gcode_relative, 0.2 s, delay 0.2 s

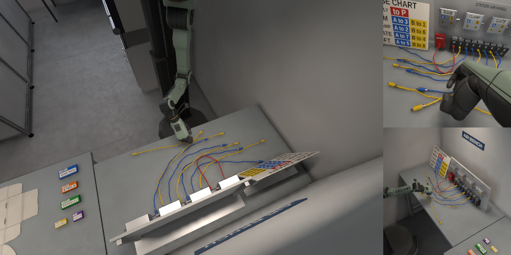R 450 -166 938, 9 43 -90, 93 -36 -8, 5, tips 22 39 129, 24 74 131, 8 52 90, -13 49 80. Base. Camera 897 -413 1968, -42 24 -87, 51 86 -1

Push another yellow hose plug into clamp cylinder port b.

G91 G1 X-7.5 Y24.4 Z-13.2 A-0.7 B-0.4 C6.0 S4.6
